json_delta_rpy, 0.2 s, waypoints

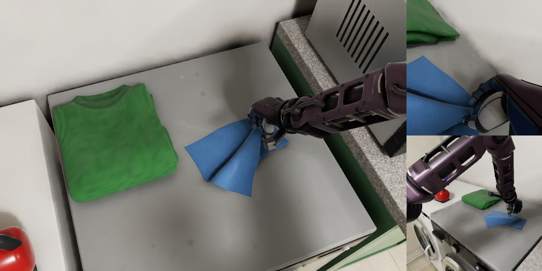R 388 -523 65, 0 0 -100, 80 -59 0, 18, tips 12 24 105, 18 54 105, 3 54 105, -10 55 103, -23 56 92. Camera 345 -57 781, 18 -48 -86, -91 -42 4

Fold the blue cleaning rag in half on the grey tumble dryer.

{"arm": {"position": {"x": -6.7, "y": 55.3, "z": 3.5}, "rotation": {"roll": 0.5, "pitch": 0.2, "yaw": 2.5}, "thumb": {"thumb_x": 0.2, "thumb_y": 0.4, "thumb_z": 0.3}, "index": {"index_x": 0.0, "index_y": 0.3, "index_z": -0.2}, "middle": {"middle_x": 0.0, "middle_y": -0.1, "middle_z": 0.0}, "little": {"little_x": 0.1, "little_y": 0.1, "little_z": 0.0}}}
